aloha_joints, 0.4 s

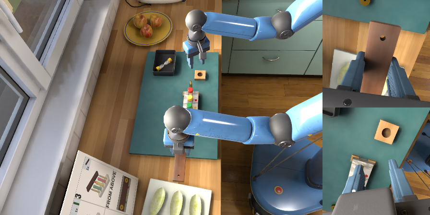R joints -16 35 73 0 -108 69, 609 -61 161, 0 1 -100, -79 -61 0, 42. L joints 14 30 83 0 -112 85, 585 340 163, 0 0 -100, -99 -15 0, 37. Torso joints 843. Camera 457 695 1066, 23 -48 -85, -96 -26 -11
[0.240, 0.516, 1.447, -0.002, -1.960, 1.477, 0.40, -0.282, 0.608, 1.280, 0.006, -1.887, 1.198, 0.45, 0.843]

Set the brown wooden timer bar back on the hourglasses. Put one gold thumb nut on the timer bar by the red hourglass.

[0.219, 0.511, 1.454, -0.003, -1.962, 1.498, 0.34, -0.200, 0.573, 1.341, -0.004, -1.914, 0.807, 0.45, 0.843]
